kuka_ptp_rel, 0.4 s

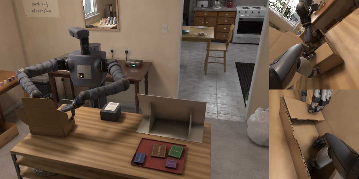R joints 90 36 -101 89 81 -43 16, 612 -93 17, 0 0 -100, 75 67 0, 47, tips 14 14 124, 20 76 125, 4 76 125, -13 77 121, -28 80 110. L joints 84 34 -82 75 118 -57 -58, 614 68 86, 13 -18 -97, -5 98 -19, 45, tips 15 -18 124, 21 -80 126, 4 -76 125, -12 -77 122, -28 -79 109. Torso joints 649. Base. Camera 1844 808 945, -88 -20 -43, -21 98 -3

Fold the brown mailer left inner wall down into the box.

R: PTP_REL {A1 -0.17, A2 -0.09, A3 -0.09, A4 -0.06, A5 -0.23, A6 0.17, A7 0.13}
R: GRIP(32.1)
L: PTP_REL {A1 -0.59, A2 -3.89, A3 -3.31, A4 -4.17, A5 -1.72, A6 -2.15, A7 -1.04}
L: GRIP(44.5)
L: SET_index({index_x -0.5, index_y 4.6, index_z -0.1})
SET_torso({t1 2.1})
